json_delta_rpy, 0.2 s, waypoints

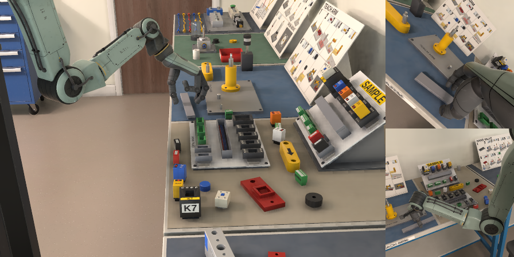R 416 371 23, 2 -10 -99, 97 24 -1, 51, tips 20 18 149, 31 88 150, 8 89 150, -13 48 80. Base. Camera 603 -1085 595, -11 90 -42, 99 11 -3

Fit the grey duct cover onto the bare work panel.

{"arm": {"position": {"x": 0.1, "y": -0.9, "z": -9.1}, "rotation": {"roll": 0.2, "pitch": 0.0, "yaw": 0.0}, "grip": 0.40, "thumb": {"thumb_x": 0.0, "thumb_y": 2.0, "thumb_z": -1.0}, "index": {"index_x": 0.0, "index_y": -2.5, "index_z": 0.0}, "middle": {"middle_x": 0.0, "middle_y": -2.0, "middle_z": -1.0}, "ring": {"ring_x": 0.0, "ring_y": -0.1, "ring_z": -0.6}}, "base": {"forward": -0.2, "left": 0.0, "turn_left": 0.0}}
